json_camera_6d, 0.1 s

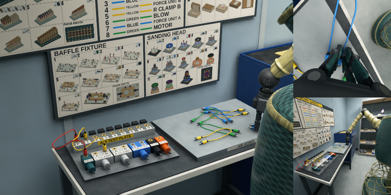R 498 129 1859, -4 90 43, -36 39 -85, 13. Base. Camera 931, -2 -91 -41
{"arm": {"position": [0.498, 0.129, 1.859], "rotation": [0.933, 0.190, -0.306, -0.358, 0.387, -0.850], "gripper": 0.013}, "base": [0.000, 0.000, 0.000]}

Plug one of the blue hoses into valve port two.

{"arm": {"position": [0.499, 0.114, 1.856], "rotation": [0.924, 0.185, -0.335, -0.382, 0.377, -0.844], "gripper": 0.000}, "base": [0.000, 0.000, 0.000]}
